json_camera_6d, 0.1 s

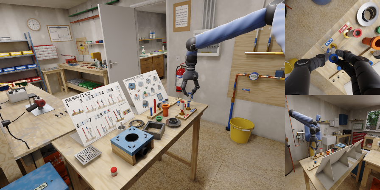R 354 -13 1132, 6 93 35, -100 7 -1, 14, tips 0 -19 176, 15 18 177, -15 17 178. Base. Camera 560, -7 -93 -35
{"arm": {"position": [0.354, -0.013, 1.132], "rotation": [0.030, 0.353, -0.935, -0.998, 0.070, -0.006], "gripper": 0.014, "thumb": [0.000, -0.019, 0.176], "index": [0.015, 0.018, 0.177], "middle": [-0.015, 0.017, 0.178]}, "base": [0.000, 0.000, 0.000]}

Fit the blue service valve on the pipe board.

{"arm": {"position": [0.352, -0.013, 1.130], "rotation": [-0.018, 0.372, -0.928, -0.999, 0.040, 0.035], "gripper": 0.000, "thumb": [0.000, -0.001, 0.167], "index": [0.015, 0.002, 0.170], "middle": [-0.015, 0.001, 0.171]}, "base": [0.000, 0.000, 0.000]}
